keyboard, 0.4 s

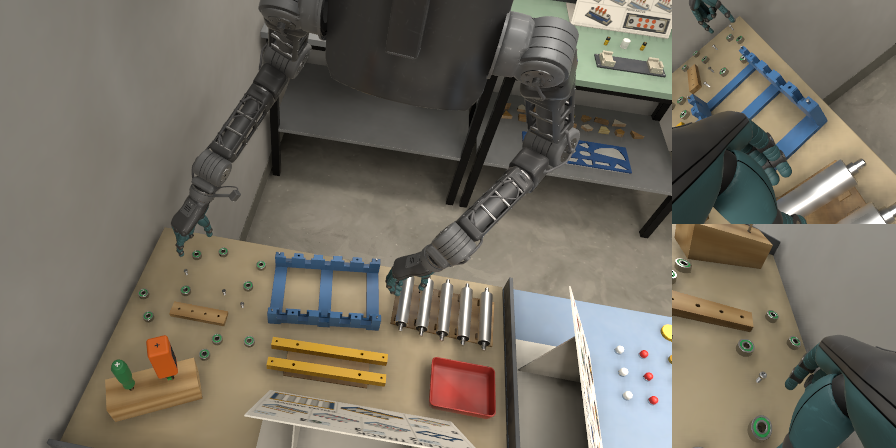R -307 1153 854, 1 100 0, -68 1 -74, 53, tips 15 1 126, 16 93 125, 6 44 75, -10 40 66. L 255 1131 728, 20 98 -5, 95 -21 -21, 39, tips 15 -20 125, 21 -74 125, 4 -74 126, -12 -75 122. Base. Camera 1211, 5 78 63, 100 -6 0

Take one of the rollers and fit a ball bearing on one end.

R> f1 x22 thumb 0 12 0 index -1 -15 -1
